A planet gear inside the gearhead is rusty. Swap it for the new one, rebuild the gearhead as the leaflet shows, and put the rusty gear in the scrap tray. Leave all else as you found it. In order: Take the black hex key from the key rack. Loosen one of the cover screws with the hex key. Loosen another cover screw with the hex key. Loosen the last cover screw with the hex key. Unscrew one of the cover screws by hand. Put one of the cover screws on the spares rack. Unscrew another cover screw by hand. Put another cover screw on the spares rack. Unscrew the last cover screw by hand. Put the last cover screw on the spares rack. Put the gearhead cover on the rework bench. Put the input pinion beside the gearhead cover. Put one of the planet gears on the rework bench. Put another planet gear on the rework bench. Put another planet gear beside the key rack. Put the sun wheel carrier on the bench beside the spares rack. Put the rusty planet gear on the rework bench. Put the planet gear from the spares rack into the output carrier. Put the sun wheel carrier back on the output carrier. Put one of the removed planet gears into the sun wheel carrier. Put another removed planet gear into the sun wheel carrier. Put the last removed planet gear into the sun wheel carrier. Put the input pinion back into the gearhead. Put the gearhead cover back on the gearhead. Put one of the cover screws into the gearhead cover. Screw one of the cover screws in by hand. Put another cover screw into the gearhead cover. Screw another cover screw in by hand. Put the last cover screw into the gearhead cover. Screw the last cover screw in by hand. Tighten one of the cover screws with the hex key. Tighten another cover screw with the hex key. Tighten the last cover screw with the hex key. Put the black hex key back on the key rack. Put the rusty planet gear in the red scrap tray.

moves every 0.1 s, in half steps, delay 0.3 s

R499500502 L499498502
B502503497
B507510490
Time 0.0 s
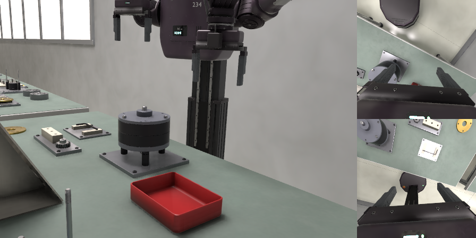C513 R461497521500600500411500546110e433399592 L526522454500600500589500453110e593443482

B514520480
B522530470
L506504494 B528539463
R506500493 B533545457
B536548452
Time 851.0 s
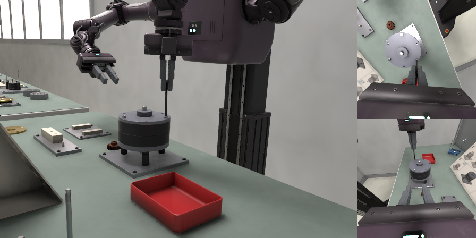C513 R451527488558547433425500434028e436466604 L494526440499600500600501508005e555418415

L503504498500520500500
L503504498500520500500
L502504499499520498500
L502504499499520498500
L503504498500520500500
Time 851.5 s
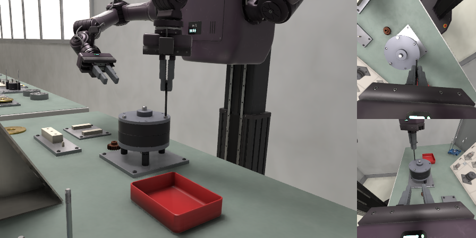C513 R451527488558547433425500434028e436466604 L494526440500600500600500493005e555418415

L503502498500520500500
L503502498500518500500
L503502498500512500500
hold
hold
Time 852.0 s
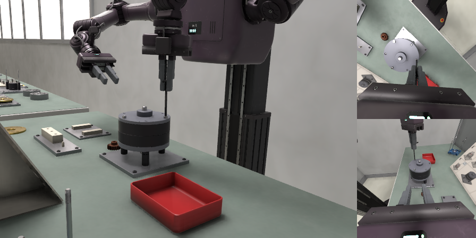C513 R451527488558547433425500434028e436466604 L494526440500600500597500474005e554417416

hold
L503504498500510500500
L503504498500516500500
L502504499499518498500
L502502499499520498500
L502502499500520500500
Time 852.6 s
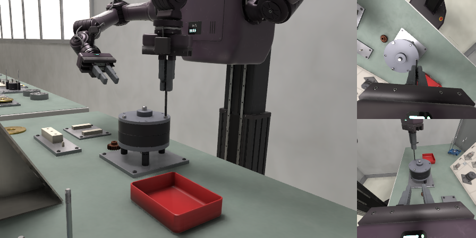C513 R451527488558547433425500434028e436466604 L494526440500600500595500468005e555417416

L502504499500520500500
L503504500498520501500
L503502498500520500500
L504502499500520500500
L504504499500520500500
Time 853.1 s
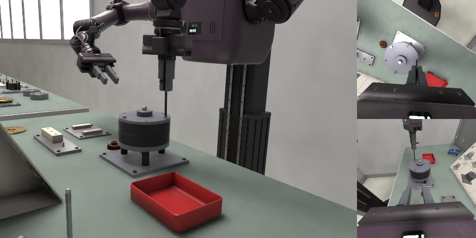C513 R451527488558547433425500434028e436466604 L493526440500600500588500453005e554416417

L503504500499520498500
L503504500499520498500
hold
L504502499500506500500
hold
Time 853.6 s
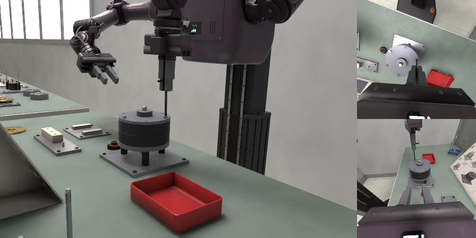C513 R451527488558547433425500434028e436466604 L493526440500600500579500439005e554415418

hold
hold
L504500499500490500500
L504500499500480500500
L503498500499484498500
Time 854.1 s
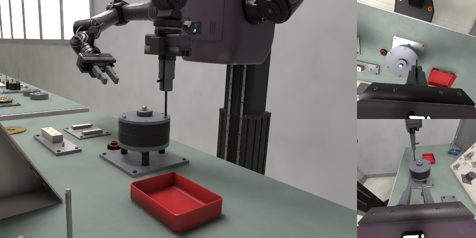C513 R451527488558547433425500434028e436466604 L493526440499600500576500434005e554415418

L503494500
L503488500500500500500
L503484500
hold
hold
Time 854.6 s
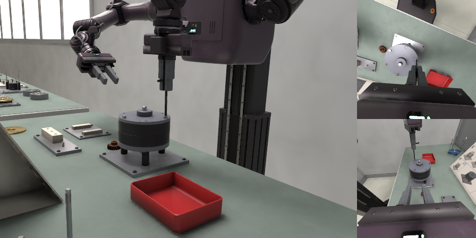C513 R451527488558547433425500434028e436466604 L493526440500600499582499443005e554415418

hold
hold
hold
L500496500500486500500
L497492500500472500500
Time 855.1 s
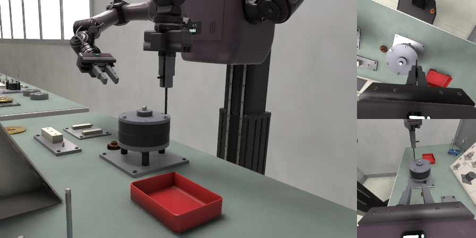C513 R451527488558547433425500434028e436466604 L493524440500600500582500442005e555415418

L492488499500456500500
L489486496501444502500
L489486496501440502500
L489486496500440500500
L486484498500440500500e488502502
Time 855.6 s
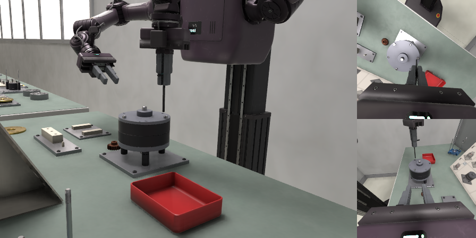C513 R451527488558547433425500434028e436466604 L492522440500600500594500465005e555415418

L487486500500440500500
L487490500500440500500
L489494499500440500500
L488496497500438500500
L486496496500438500500
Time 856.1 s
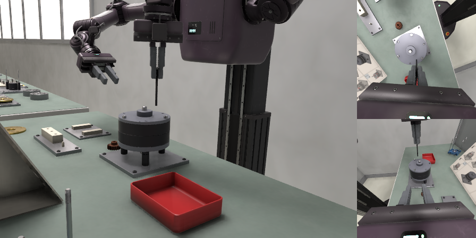C513 R451527488558547433425500434028e436466604 L487518439500600500598500522005e553417417

L489496496501440502500e488506497
L489494496501440502500
L488496497500440500500
L489498499500438500500
L488500497500440500500
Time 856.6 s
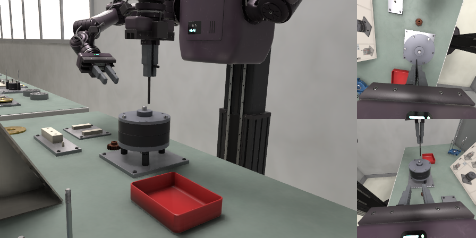C513 R451527488558547433425500434028e436466604 L484518438500600501573499568005e550419415

L489502496500440500500
L489502499500440500500
L489502499500438500500
L486502498500440500500e481510502
L488502497500440500500
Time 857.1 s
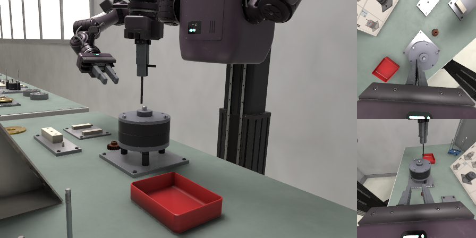C513 R451527488558547433425500434028e436466604 L479518438500600501518499598005e547423413

L489504499500438500500
L488504497500438500500
L488504497500440500500
L489506499499440498500
L489508499500440500500e480512503
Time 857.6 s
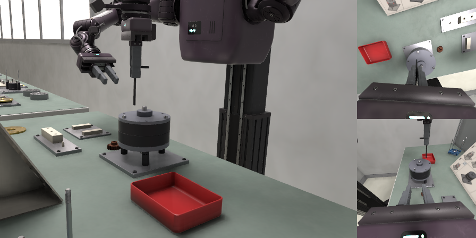C513 R451527488558547433425500434028e436466604 L475519437500600501465499594005e543426413

L489508499498440501500
L488506497500438500500
L490506498500442500500e482500509
L493510498500462500500
L499510498500484500500
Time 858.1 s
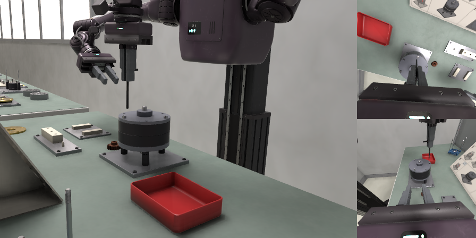C513 R451527488558547433425500434028e436466604 L471521437500600500420500560005e539430412

L502508499
L503506500
hold
hold
hold
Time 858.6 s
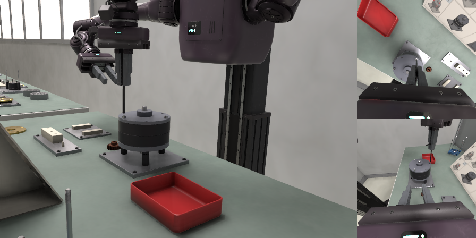C513 R451527488558547433425500434028e436466604 L469523436500600501406500533005e536431413

hold
L504500502
L505502503
L504502502
L503502500
L503502500
L504502499
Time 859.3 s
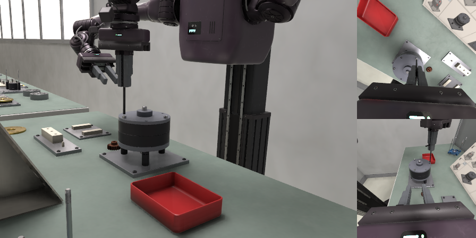C513 R451527488558547433425500434028e436466604 L469524437500600501406500533005e536431413

L504502499
L503504500
hold
L503498500
hold
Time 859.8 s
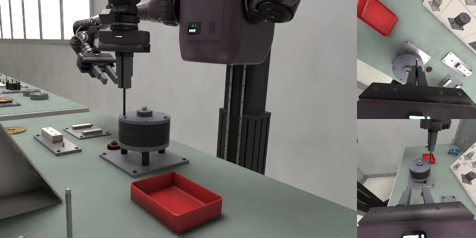C513 R451527488558547433425500434028e436466604 L469525437500600501406500533005e536432413

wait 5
L503500500
L503502500
L503504500
L503506500
L503504500
hold
L504504499501506502500
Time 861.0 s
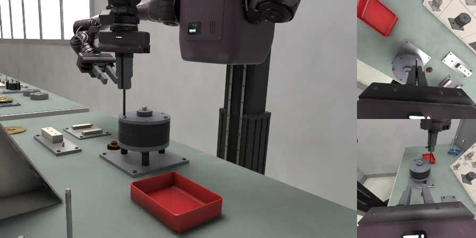C513 R451527488558547433425500434028e436466604 L469525437500600500406500533005e536432413

L504504499501514502500
L503504500500520500500
L503504500500522500500
L503504500500522500500
L504504499501522502500
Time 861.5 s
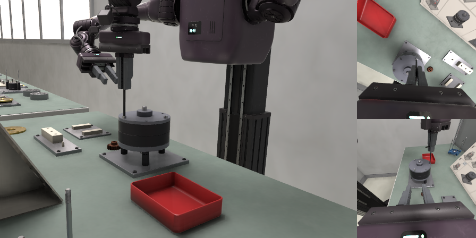C513 R451527488558547433425500434028e436466604 L469525437500600501408500539005e536432412

L504504499501522502500
L503504500500522500500
L503504500500522500500
L503504500500522500500
L504504499501522502500
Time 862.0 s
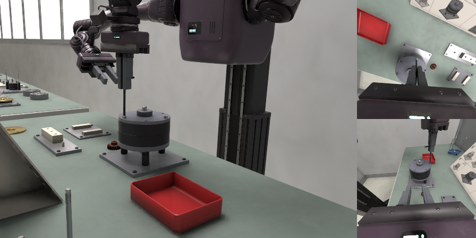C513 R451527488558547433425500434028e436466604 L469525437500600501418500557005e536431413

L504504499501522502500
L503504500500522500500
L503504500500522500500
L503504500500522500500
L504502499501522502500
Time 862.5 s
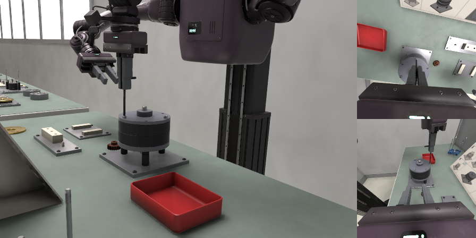C513 R451527488558547433425500434028e436466604 L469525436500600501429499570005e536430413

L504504499501522502500
L504504499501522502500
L503504500500522500500
L503504500500520500500
L503504500500522500500
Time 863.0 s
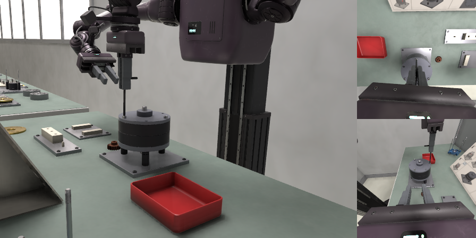C513 R451527488558547433425500434028e436466604 L469525436500600501444499583005e536429414

L504504499501522502500
L504504499501522502500
L503504500500522500500
L503504500500522500500
L503504500500522500500
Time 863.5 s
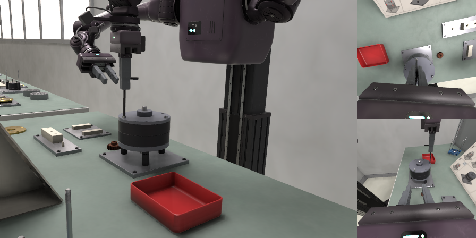C513 R451527488558547433425500434028e436466604 L469525436500600501463499593005e536428415

L503504500501522502500
L503504500501522502500
L504504499501522502500
L503504500500522500500
L503504500500524500500
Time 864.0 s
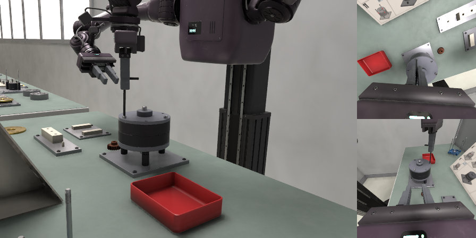C513 R451527488558547433425500434028e436466604 L469525436500600501481499598005e536427415

L503504500500524500500
L503504500501522502500
L503504500501522502500
L504502499501522502500
L503504500500522500500
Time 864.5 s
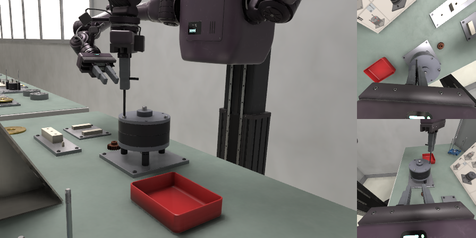C513 R451527488558547433425500434028e436466604 L469525436501600500501500600005e536426416

L503504500500522500500
L503504500500524500500
L503504500501524502500
L503504500501522502500
L503504500500522500500
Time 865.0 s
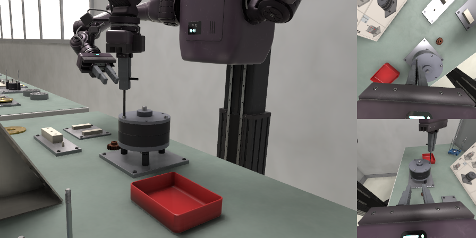C513 R451527488558547433425500434028e436466604 L469525436500600500520499598005e536425417

L503504500500522500500
L506504501501522502500
L506504501501524502500
L504504502500524500500
L504504502500522500500
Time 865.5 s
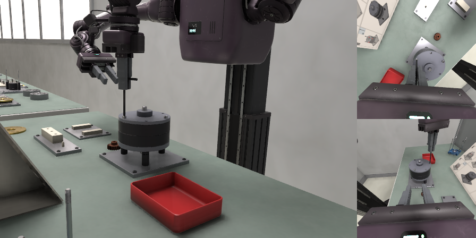C513 R451527488558547433425500434028e436466604 L469525436500600500539500592005e536424418

L503504500502522499500
L503504500502522499500
L503504500500522500500
L503504500500524500500
L506504501501524502500
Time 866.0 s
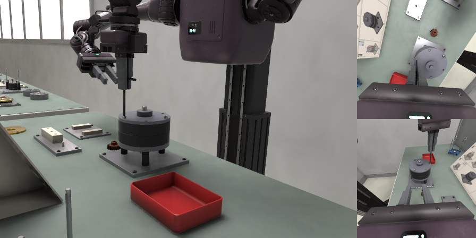C513 R451527488558547433425500434028e436466604 L469525436500600500555500584005e536423419

L506504501501524502500
L504504502500522500500
L503504500502522499500
L503504500502516499500
hold
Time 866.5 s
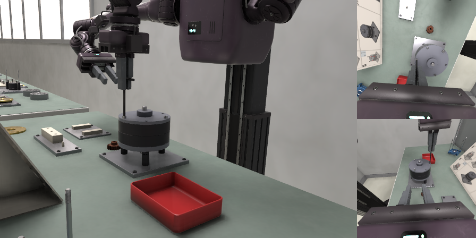C513 R451527488558547433425500434028e436466604 L469526436499600500571500570005e536422419

hold
L504504502500506500500
L504504502500512500500
L504504502500518500500
L504504499503520500500
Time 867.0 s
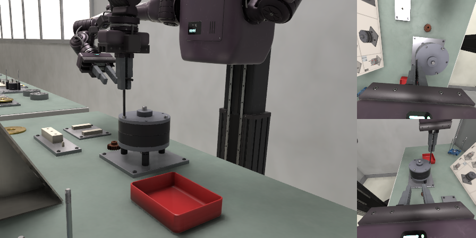C513 R451527488558547433425500434028e436466604 L469526436500600500577500564005e536421420

L504504499503522500500
L503504500502520499500
L506504501500520500500
L504504502500522500500
L506504501500518500500
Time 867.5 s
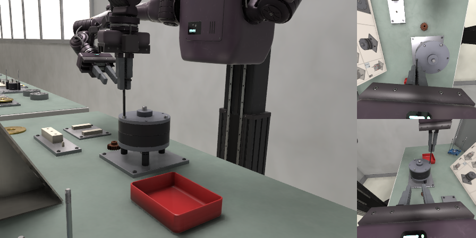C513 R451527488558547433425500434028e436466604 L469526436500600501586500551005e536421421

L506504501502510499500
hold
hold
L506500501500490500500e495514491
L506500501500482500500e496522483
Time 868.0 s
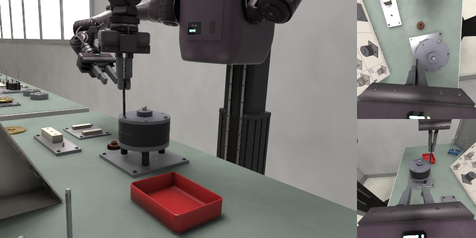C513 R451527488558547433425500434028e436466604 L469526436500600500591500541005e536420422

L504498499502486499500
L504494499
L503488500
L503482500
hold
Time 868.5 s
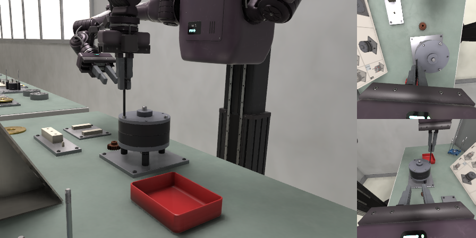C513 R451527488558547433425500434028e436466604 L469526436500600501587499549005e536422419

hold
hold
hold
hold
hold
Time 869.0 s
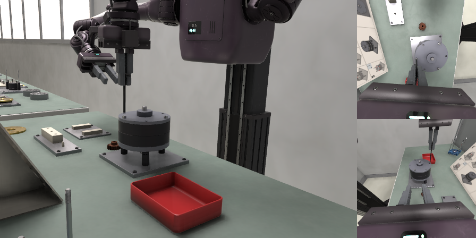C513 R451527488558547433425500434028e436466604 L469523436500600501587500549005e537421419

L505496506498488501500
L507490512498472501500
L508488514500454500500
L508486517500442500500
L509484518500438500500
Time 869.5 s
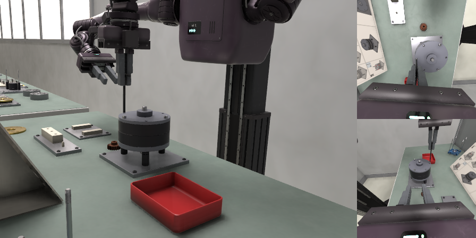C513 R451527488558547433425500434028e436466604 L469523436500600500584500555005e537421419

L509484518500438500500
L509486518500438500500
L511490520500438500500
L511492520500438500500
L511494520500436500500
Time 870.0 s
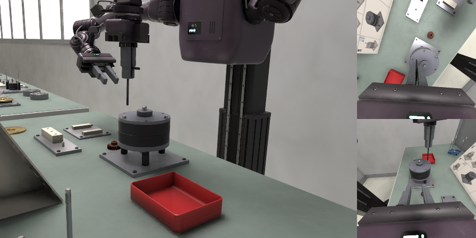C513 R451527488558547433425500434028e436466604 L470519441500600500548500588005e538423417

L511494520500436500500e494506499
L508494519500438500500
L508496519500438500500
L511500520500436500500e494500502
L511502520500436500500e496492508
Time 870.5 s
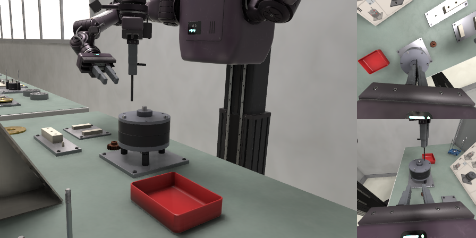C513 R451527488558547433425500434028e436466604 L472517447500600500483500599005e538426416

L511502520500438500500
L509504518500438500500
L509504518500436500500
L509506518500436500500e493498503
L509508518501438502500e494488512
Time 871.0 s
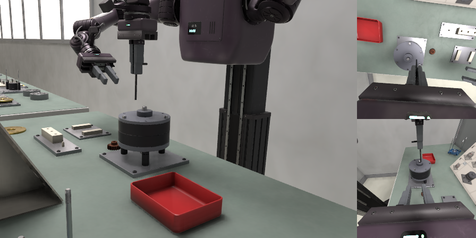C513 R451527488558547433425500434028e436467604 L474518452500600500431500572005e536426416

L509508521500438500500
L511510520500436500500
L511510520500436500500
L509508518501440502500
L507510512500460500500
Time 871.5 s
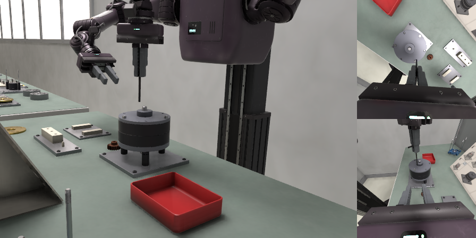C513 R451527488558547433425500434028e436466604 L476520458500600500402500520005e534427417

L505510506500482500500
L504508502500494500500
L503508500e497498502
hold
hold
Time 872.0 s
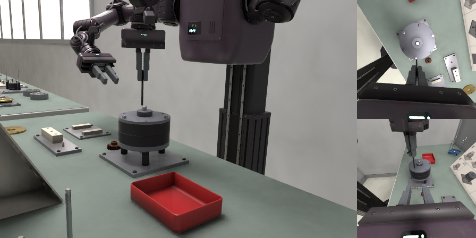C513 R451527488558547433425500434028e436466604 L477523461500600500402500482005e532431415

hold
L504498499
L506500498
L507500497
L506502498
hold
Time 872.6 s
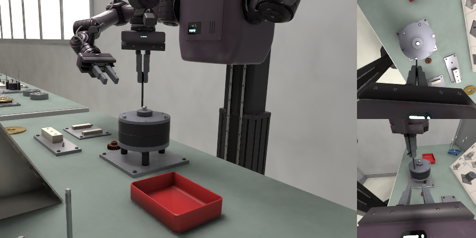C513 R451527488558547433425500434028e436466604 L477524461500600500402500482005e532431416

L503502500
L503502500
L504502499
L504502499
L503502500
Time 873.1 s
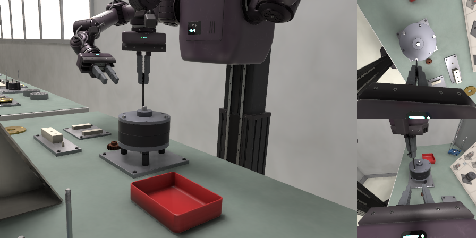C513 R451527488558547433425500434028e436466604 L477525460500600500402500482005e532431415

L503502500
L503504500
hold
L503498500
hold
hold
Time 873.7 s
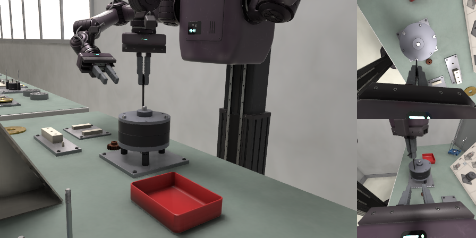C513 R451527488558547433425500434028e436466604 L477525460500600500402500482005e532432415

L504500499
hold
hold
hold
L502502499
hold
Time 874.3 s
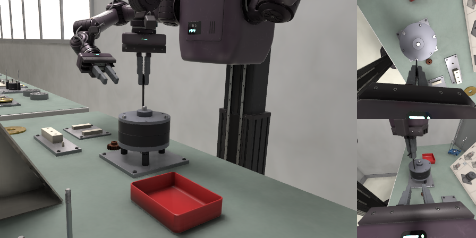C513 R451527488558547433425500434028e436466604 L477525460500600500402500482005e532432415

L503504500
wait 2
L503504500500502500500
L503502500500510500500
L504504499501518502500
L504502499501520502500
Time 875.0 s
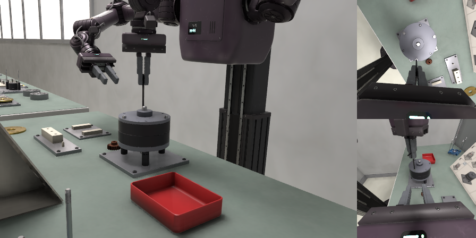C513 R451527488558547433425500434028e436466604 L477525460500600500402500482005e532432415

L504502499500520500500
L504500499500522500500
L503502500498522501500
L504502499498520501500
L504504499500520500500
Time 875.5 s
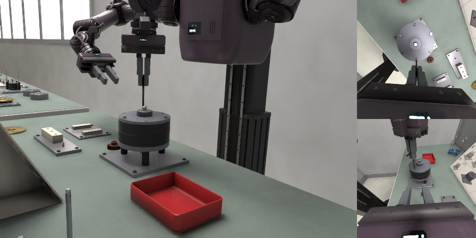C513 R451527488558547433425500434028e436466604 L478526460500600500400500499005e532431415

L504504499500520500500
L504504499500520500500
L504502499500522500500
L504502499500522500500
L504504499500520500500
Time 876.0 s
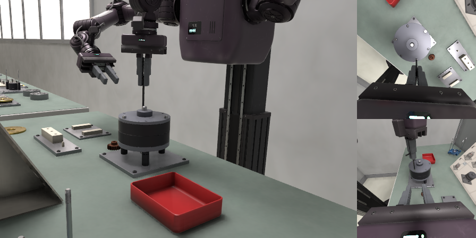C513 R451527488558547433425500434028e436466604 L478526460499600500402499518005e532431416

L504504499500520500500
L504504499500520500500
L503504500499520498500
L503504500499520498500
L504502499500520500500
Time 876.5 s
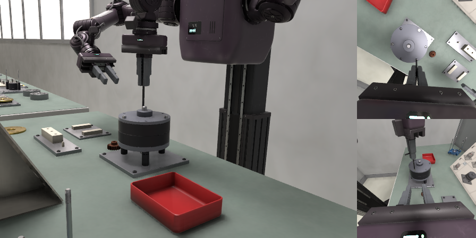C513 R451527488558547433425500434028e436466604 L478526460499600501407499537005e532430416

L504504499500522503500
L504504499498522501500
L504502499500520500500
L504502499500520500500
L504504499500520500500
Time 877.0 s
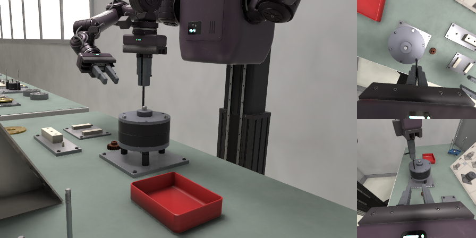C513 R451527488558547433425500434028e436466604 L478526460499600500416499555005e532429416

L504504499500520500500
L504504499500520500500
L504502499500520500500
L503504500499520498500
L503504500499522498500
